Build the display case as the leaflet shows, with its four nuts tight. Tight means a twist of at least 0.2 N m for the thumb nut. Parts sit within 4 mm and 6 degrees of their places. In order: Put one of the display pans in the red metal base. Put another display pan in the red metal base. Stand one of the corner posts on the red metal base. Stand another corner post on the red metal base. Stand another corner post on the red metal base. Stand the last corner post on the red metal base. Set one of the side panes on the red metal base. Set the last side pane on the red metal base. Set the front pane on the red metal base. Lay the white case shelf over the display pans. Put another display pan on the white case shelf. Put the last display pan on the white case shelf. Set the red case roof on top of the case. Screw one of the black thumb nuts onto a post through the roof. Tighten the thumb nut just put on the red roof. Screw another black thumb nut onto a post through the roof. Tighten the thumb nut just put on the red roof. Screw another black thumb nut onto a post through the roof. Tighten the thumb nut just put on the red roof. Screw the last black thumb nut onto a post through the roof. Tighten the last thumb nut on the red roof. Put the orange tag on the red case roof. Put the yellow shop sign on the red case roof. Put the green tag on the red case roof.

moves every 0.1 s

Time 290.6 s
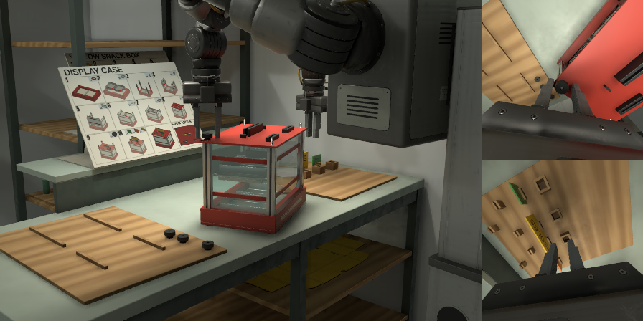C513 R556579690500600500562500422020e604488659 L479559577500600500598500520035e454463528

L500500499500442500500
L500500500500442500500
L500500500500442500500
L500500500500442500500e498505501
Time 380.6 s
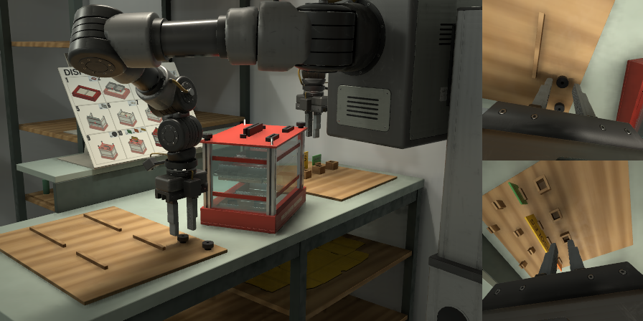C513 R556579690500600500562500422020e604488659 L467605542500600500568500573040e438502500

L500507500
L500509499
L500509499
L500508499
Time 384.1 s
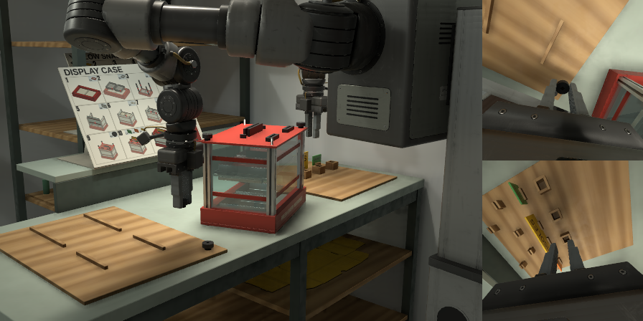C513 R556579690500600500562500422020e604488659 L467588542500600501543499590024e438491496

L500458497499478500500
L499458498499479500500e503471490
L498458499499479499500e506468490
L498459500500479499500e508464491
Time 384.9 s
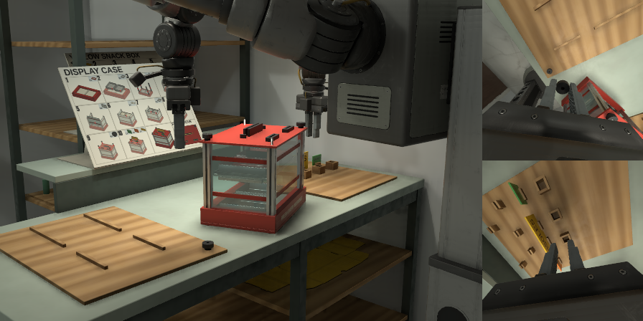C513 R556579690500600500562500422020e604488659 L467556542500600501486499599024e443468489

L505481516500482500500e510476514
L508485522500482500500e509479520
L511491527500481500500e508486529
L514495531500481499500e508492533
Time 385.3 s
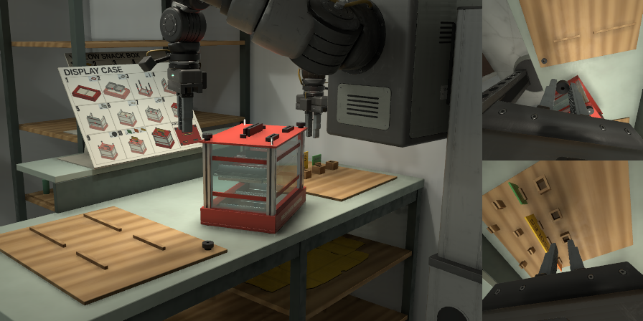C513 R556579690500600500562500422020e604488659 L470549550500600500461500592024e446460497

L514499535500480499500
L514501538500479500500
L515501539500479500500
L516501539501479500500
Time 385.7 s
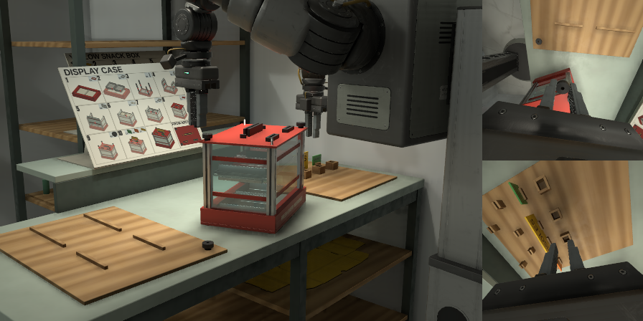C513 R555579690500600500562500422020e604488659 L475549564500600500437500578024e450459513

L516500538501479500500
L515499538501478500500
L515498539500479500500e518498537
L515498540500479500500
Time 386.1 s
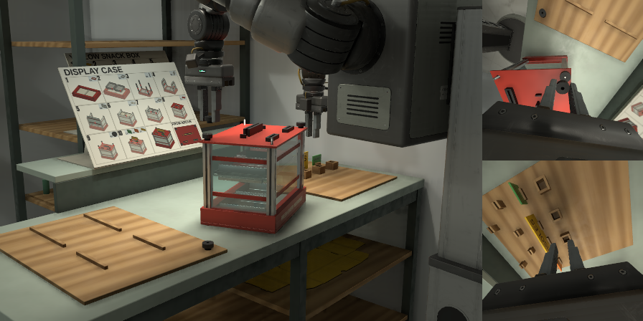C513 R555579690500600500562500422020e604488659 L481549580500600500417500556024e456459527

L514499539500479500500
L512501539501478500500
L512500539501479500500
L512498538501479500500
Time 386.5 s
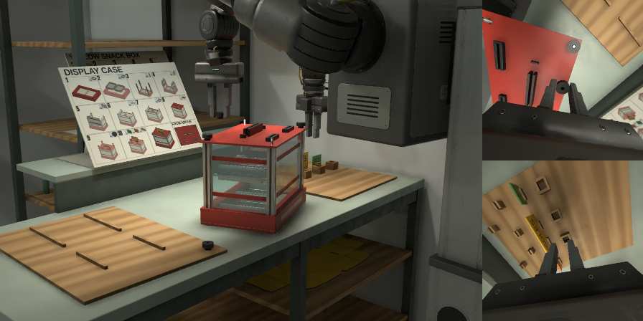C513 R556579690500600500562500422020e604488659 L487549595500600500404500529024e464461541

L513498538500479500500
L514498539500478500500e531500532
L515499540500479500500e535497531
L514498540501479501500e535501530
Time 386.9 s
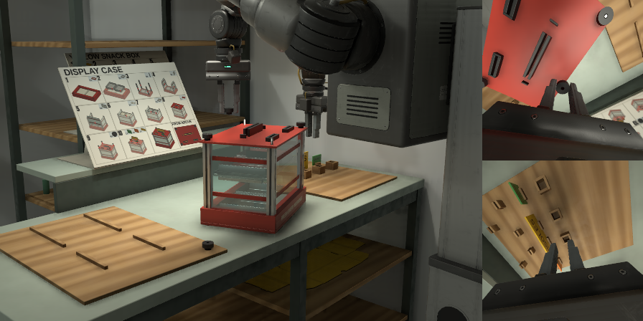C513 R555579690500600500562500422020e604488659 L492548611501600500400501500024e475461553

L514499539501479501500e533508530
L514501537501480500500e533512529
L513501534501482500500e532512527
L511501530500484500500
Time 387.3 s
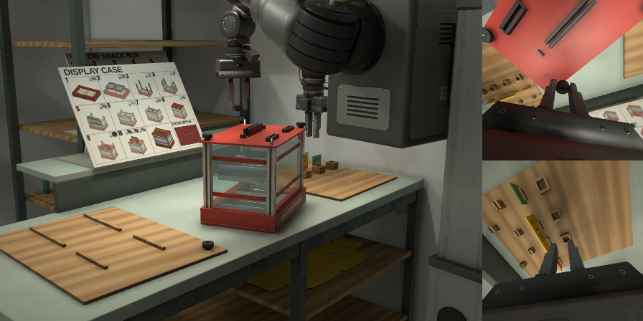C513 R556579690500600500562500422020e604488659 L498548626500600500404500473024e489465565

L509500523500486500500
L508500518501489500500
L505502514501491501500
L503506511500494500500
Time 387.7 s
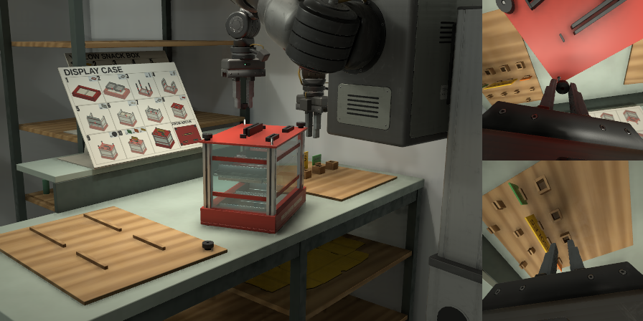C513 R556579690500600500562500422020e604488659 L501549634500600501410500457024e498469571

L502510507500497500500
L501510504
L500507501500499500500
hold
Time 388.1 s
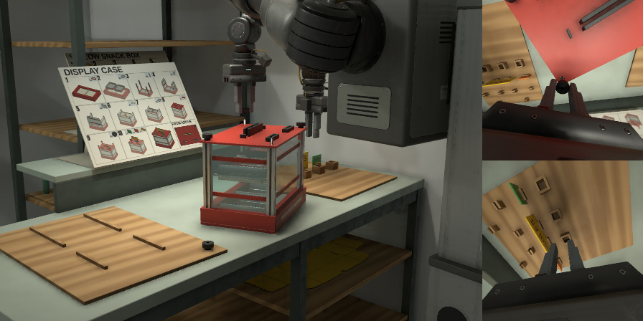C513 R556579690500600500562500422020e604488659 L501552636500600500411500455024e500473573

hold
hold
hold
L500501500500495500500
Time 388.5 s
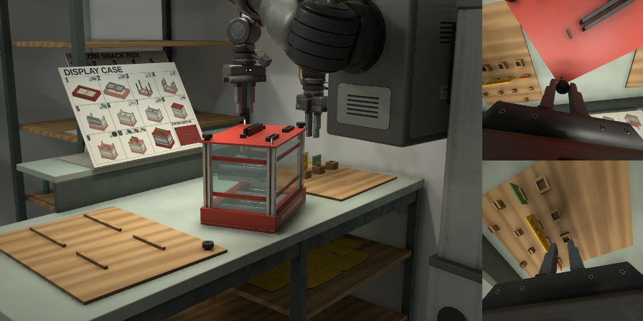C513 R556579690500600500562500422020e604488659 L501552636500600500411500454024e501473573

L500502500500489500500
L500504500500485500500
L500505500500485500500
L501506500500489500500
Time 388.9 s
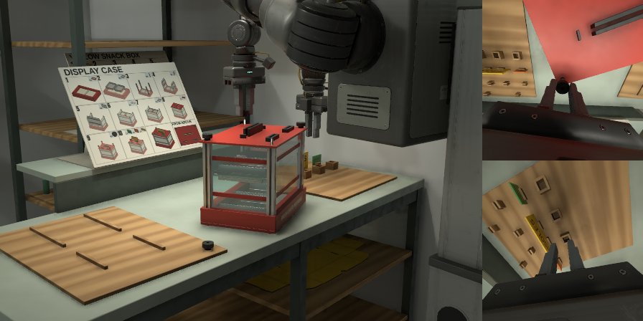C513 R556579690500600500562500422020e604488659 L501554636500600500422500438024e500475574

L501505500500493500500
L500504500500496500500
L499503500
hold
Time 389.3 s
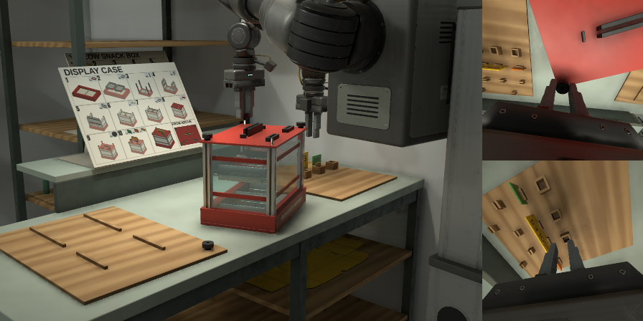C513 R556579690500600500562500422020e604488659 L501556636500600500425500434024e500477574

hold
hold
L501501500
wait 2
L500501499
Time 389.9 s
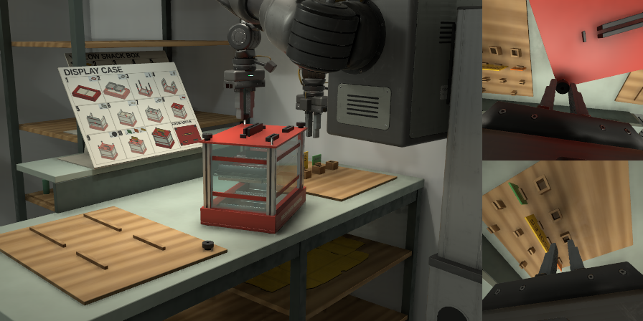C513 R556579690500600500562500422020e604488659 L501556636500600500425500434024e500477574

L500503499
L500504499
L500503500
L500502500
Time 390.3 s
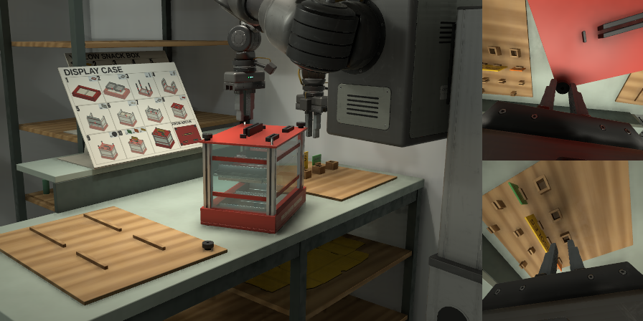C513 R556579690500600500562500422020e604488659 L501557636500600500425500434024e500478574

L500503500
L500503500
L500503500
L500503500
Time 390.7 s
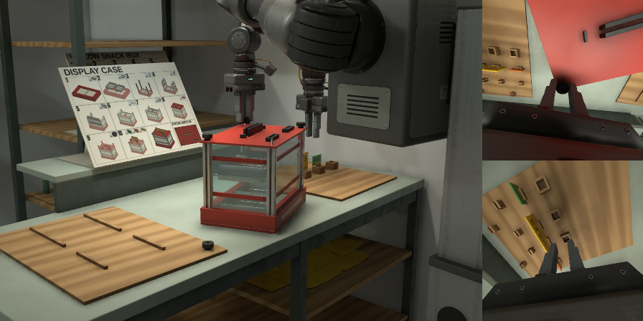C513 R556579690500600500562500422020e604488659 L501558636500600500425500434024e500479575

hold
L500502500
hold
hold
L500502500500511500500
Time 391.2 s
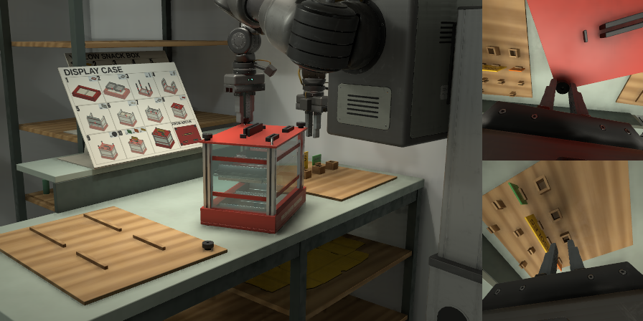C513 R556579690500600500562500422020e604488659 L501559636500600500424500435024e500479575

L500502500500523500500
L500502500500539500500e501490498
L500503500500550500500e502487497
L500503500500556500500
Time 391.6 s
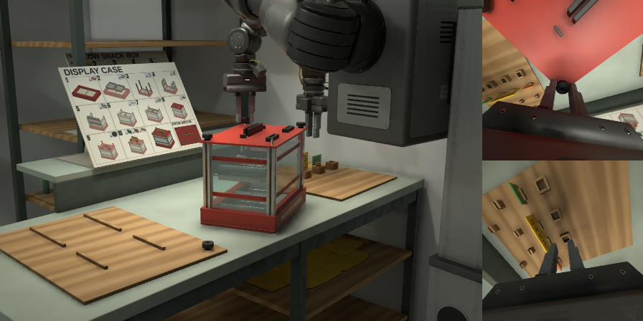C513 R556579690500600500562500422020e604488659 L501559636500600500401500484024e500475574

L500503500500558500500
L500503500500558500500e501496499
L500502500500558500500e500499500
L499502500500557500500e500501500
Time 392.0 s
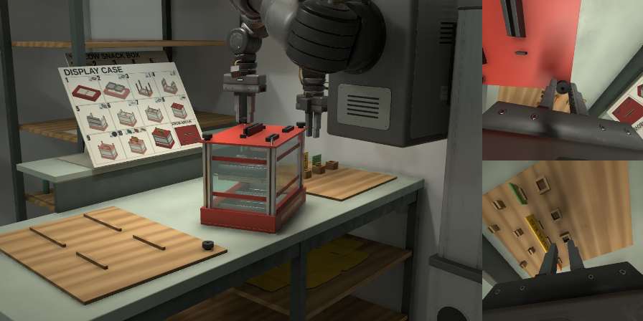C513 R556579690500600500562500422020e604488659 L502559636501600500418500558024e501473573

L499502500500558500500e500502501
L499502500500558501500e500502501
L499502500500558501500e500501501
L500502500500558500500e500501500
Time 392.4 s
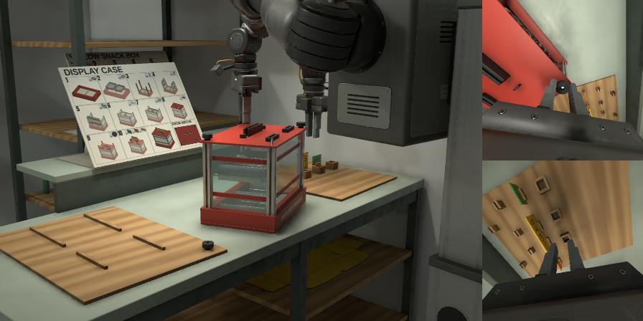C513 R556579690500600500562500422020e604488659 L501559636500600500483500598024e501473573

L500502500500558500500e500502500
L500502500500557500500e500501500
L500502501500557500500e500501500
L500502500500558500500e500499500
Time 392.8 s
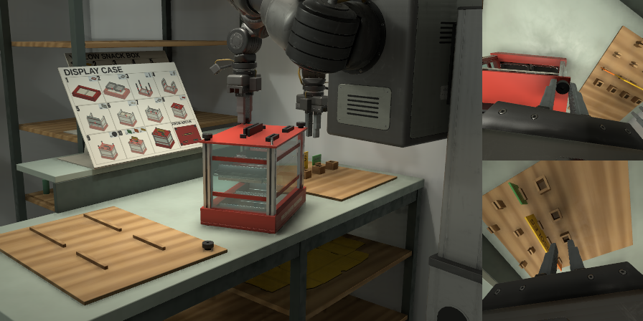C513 R556579690500600500562500422020e604488659 L501559636500600500557500582024e501473573

L500502500500558500500e499500500
L500502500500558500500e499501500
L500503500500558500500e499501500
L500503500500557500500e499501499
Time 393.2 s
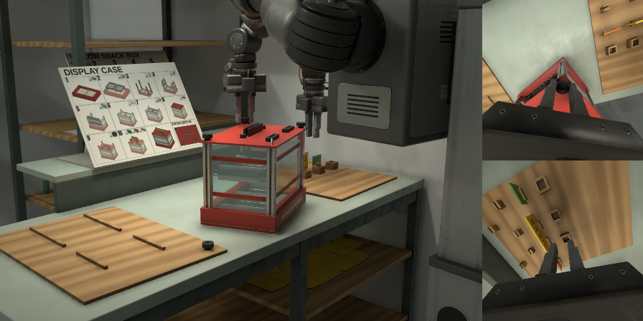C513 R556579690500600500562500422020e604488659 L501559636500600500598500519024e501473573

L501503500500558500500e499501500
L501502500500558500500e500501500
L500502500500558500500e500501500
L500502500500558500500e500501500
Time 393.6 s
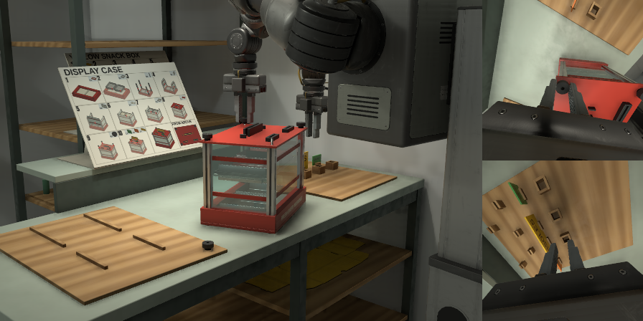C513 R556579690500600500562500422020e604488659 L501559636500600500583500444024e501472573

L500502500500558500500e500501500
L500502500500558500500e500501501
L500502500500558500500e501501501
L500502501500558500500e503496500
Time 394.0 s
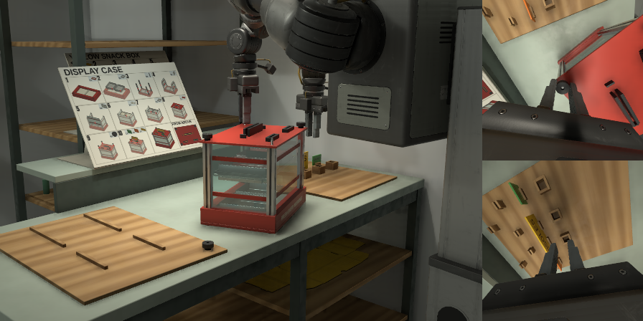C513 R556579690500600500562500422020e604488659 L501559636500600500520500402024e501472573

L501502501500557500500e505492499
L501502501500547500500e505491499
L501502500500535500514e503494499
L500502500500520500510
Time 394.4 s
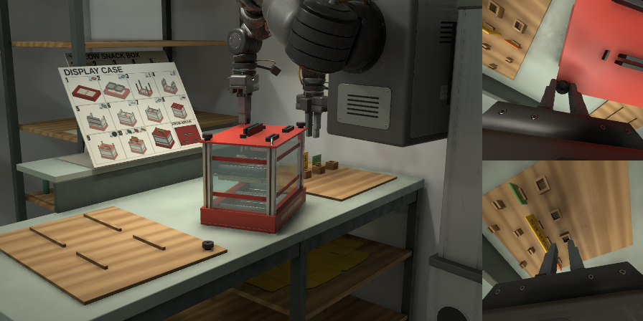C513 R556579690500600500562500422020e604488659 L501559636500600500463500407025e502469573

hold
hold
hold
hold
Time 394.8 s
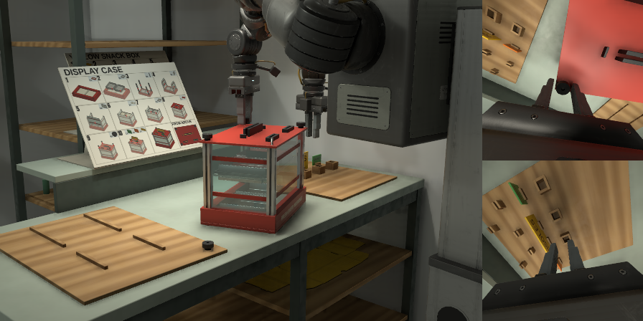C513 R556579690500600500562500422020e604488659 L501559636500600500460500408034e502469573

L500499499500492500500
L500498500500484500500
L500499500500477500500
L500499500500471500500
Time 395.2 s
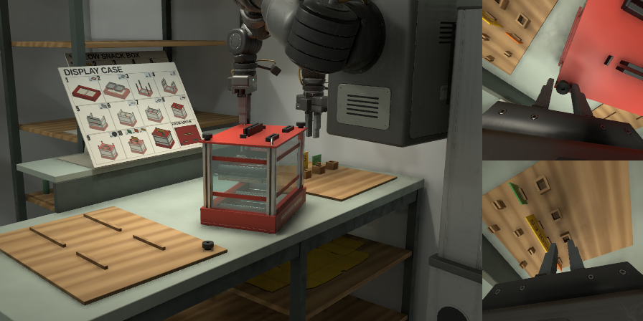C513 R556579690500600500562500422020e604488659 L501559636500600500482500402034e502470573

L500500500500459500500
L500500500500448500500
L500500500500443500500
L499500499500441500500
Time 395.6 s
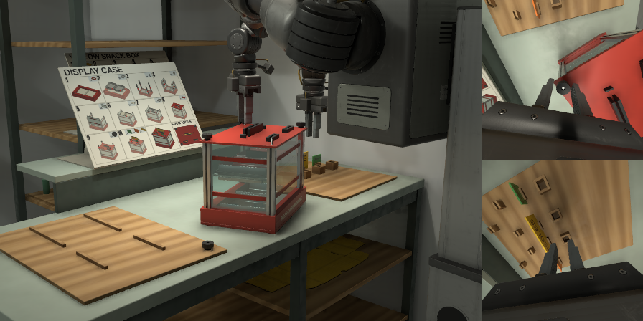C513 R556579690500600500562500422020e604488659 L501559636500600500549500413034e500474574

L499501499500441500500
L499500499500440500500
L500500499500440500500e501504502
L500500499500440500500e501499500
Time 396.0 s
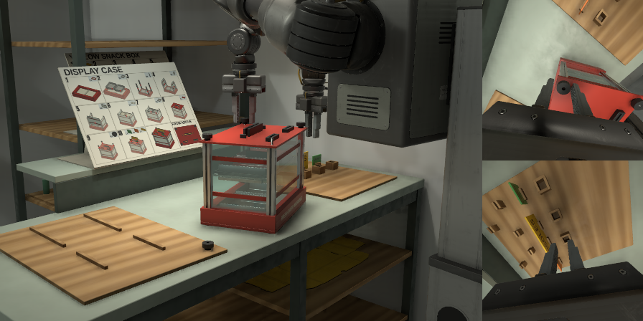C513 R555579690500600500562500422020e604488659 L501559636500600500597500476034e499478574

L501499500500441500500e501498500
L501499500500440500500e500499500
L500500500500441500500e501498500
L500501499500440500500
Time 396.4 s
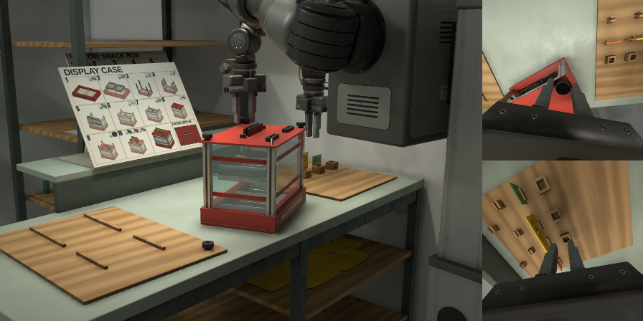C513 R556579690500600500562500422020e604488659 L501559636500600500589500546034e499477574

L500500499500441500500e500500500
L500500500500441500500e500499500
L500500500500441500500e501499500
L501500500500440500500e501500500
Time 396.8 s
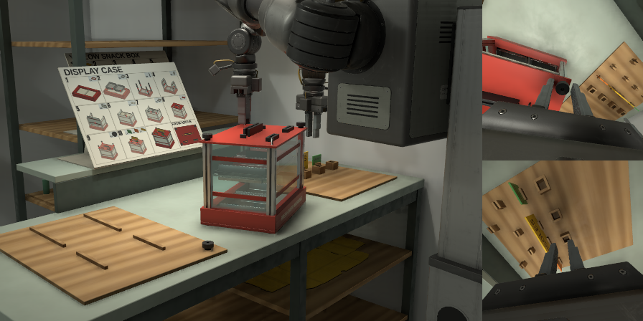C513 R556579690500600500562500422020e604488659 L501559636500600500518500598034e499477574

L500499500500440500500e501500500
L500499500500441500500e501499500
L500500500500440499500e500501500
L500500500500440499500e500501500
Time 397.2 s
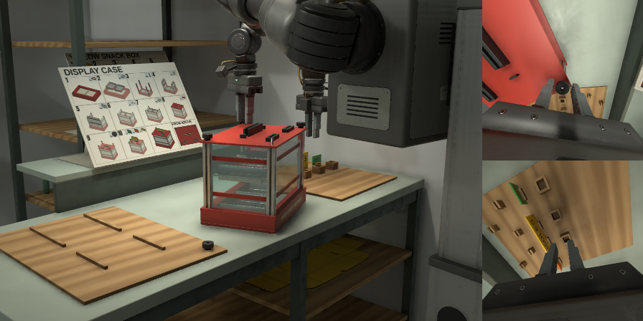C513 R556579690500600500562500422020e604488659 L501559636500600500441500581034e500477574

L500499499500440500500e500499500
L500499499500440500500e499499500
L500500499500440500500e499500500
L500501499500440500500e499500500
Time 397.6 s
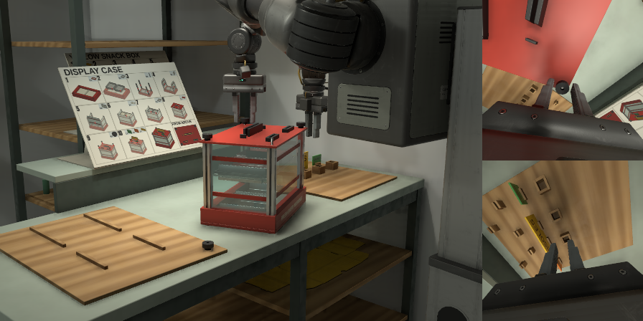C513 R556579690500600500562500422020e604488659 L501559636500600500402500522034e499477574

L500501499500441500500e500500500
L500500500500443500500e499503500
L500500500500452500500e499506501
L500499500500464500500e499506501
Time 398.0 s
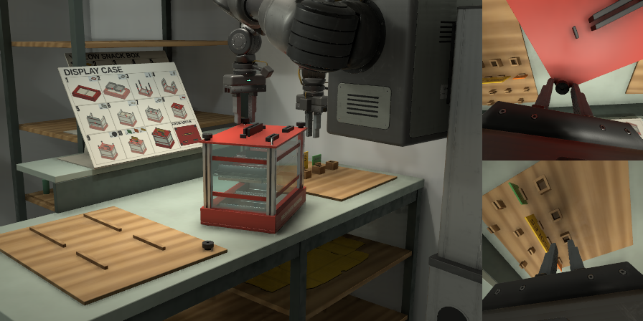C513 R556579690500600500562500422020e604488659 L501559636500600500418500443034e499478575

L500500500500480500500e499504500
hold
hold
L500500499500500500500
hold
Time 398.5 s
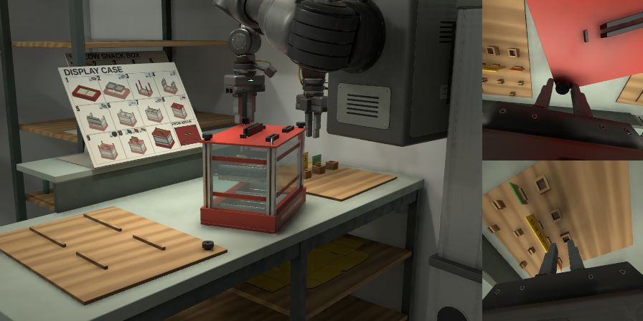C513 R556579690500600500562500422020e604488659 L501559636500600500425500434034e499479575

hold
L500499500500500500466
hold
hold
L500500500
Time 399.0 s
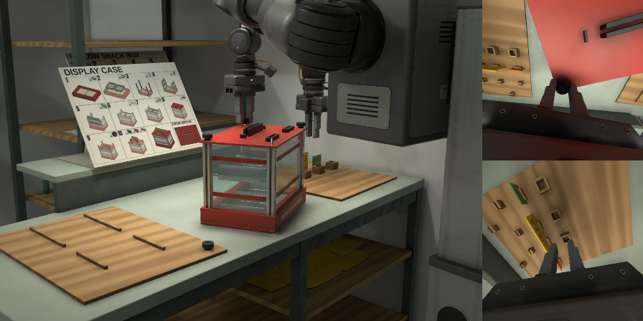C513 R556579690500600500562500422020e604488659 L501559636500600500425500434023e499479575

hold
hold
L499500500500504500500
L499501500500512500500
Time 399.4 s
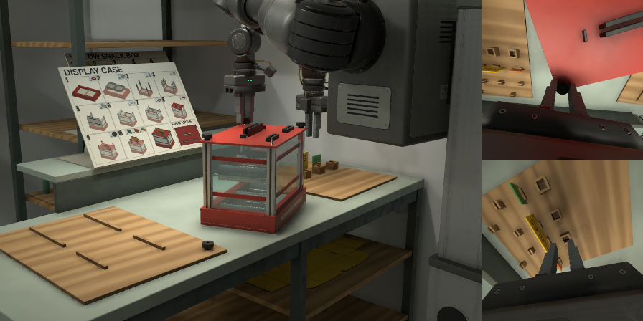C513 R556579690500600500562500422020e604488659 L501559636500600500423500437023e499479575

L499501500500520500500
L499501500500525500500
L499501500500534500500
L500501500500547500500
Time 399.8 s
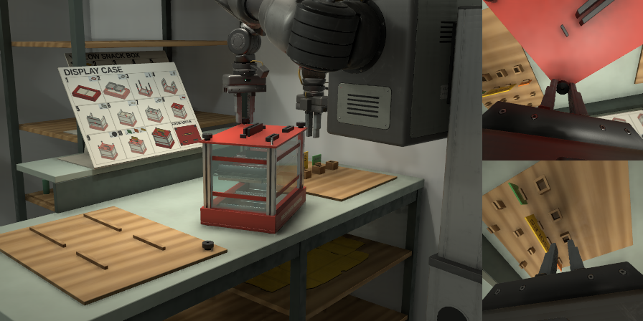C513 R556579690500600500562500422020e604488659 L501559636500600500404500472023e499478574

L500501500500556500500e503486497
L500501500500559500500
L500501500500560500500e502490498
L500501500500560500500e500497499
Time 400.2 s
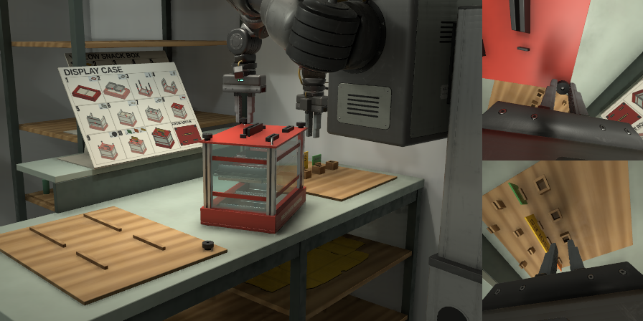C513 R556579690500600500562500422020e604488659 L501559636500600500413500550023e500473573

L499501500500559500500e500500500
L499501500500559500500e500501500
L499501500500559501500e500500499
L499501500500559501500e500501500
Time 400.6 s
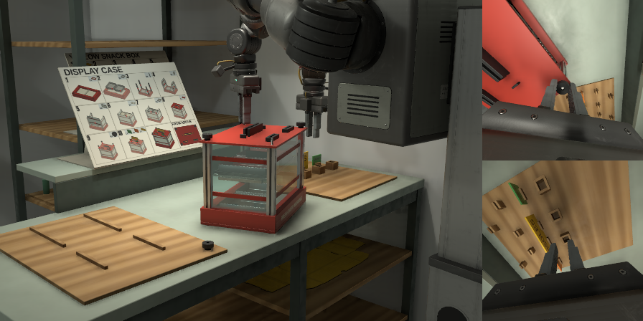C513 R556579690500600500562500422020e604488659 L501559636500600500476500597023e500473573

L500501500500559500500e500501500
L500501500500560500500e500501500
L500500500500559500500e500499499
L500500500500560500500e500499499
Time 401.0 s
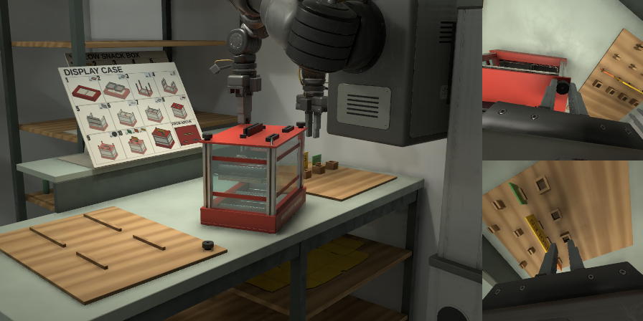C513 R556579690500600500562500422020e604488659 L501559636501600500554500584023e500473573

L500500500500560500500e499500499
L500500500501559500500e499501499
L500500500501559500500e499500499
L500500500500560500500e500499500
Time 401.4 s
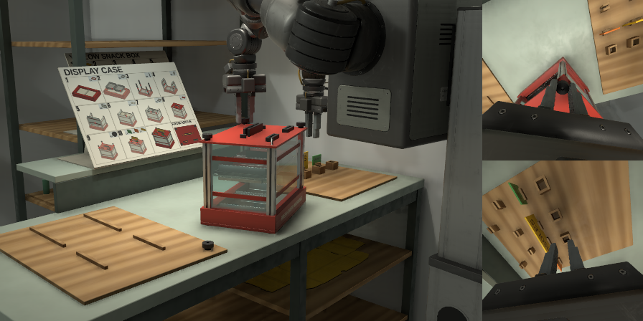C513 R556579690500600500562500422020e604488659 L501559636500600500598500518023e500473573

L500500500500560500500e500499500
L500500500500559500500e499500500
L500500500500559500500e499501499
L500500500500560500500e499500499
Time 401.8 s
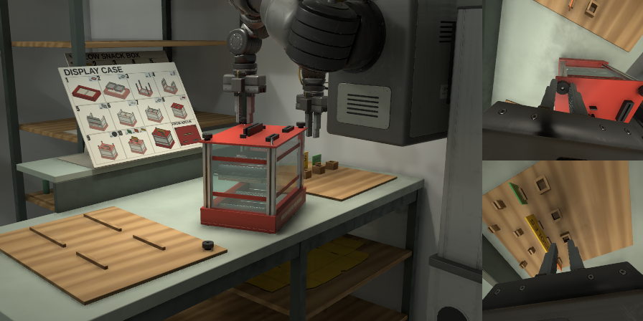C513 R556579690500600500562500422020e604488659 L501559636500600500586500449023e501472573

L500500500500560500500e500500499
L500500500500560500500e499500499
L500500500500560500500e501497499
L500500500500560500500e503492498
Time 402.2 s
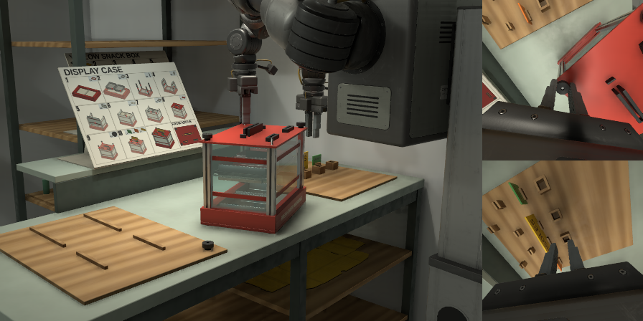C513 R556579690500600500562500422020e604488659 L501559636500600500512500401023e501472573

L500500500500553500500
L499500500500543500500
L499500500500528500514
L499500500500513500512
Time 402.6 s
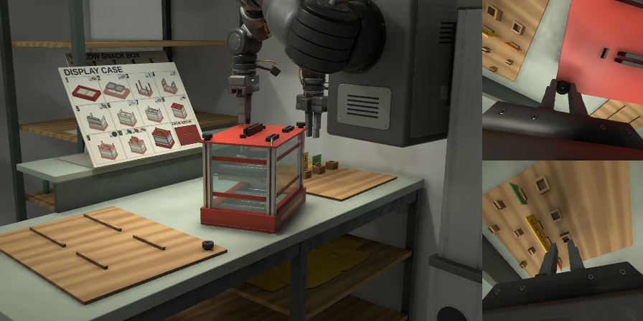C513 R556579690500600500562500422020e604488659 L501559636500600500461500408025e502469573

hold
hold
hold
hold
L501500499500492500500
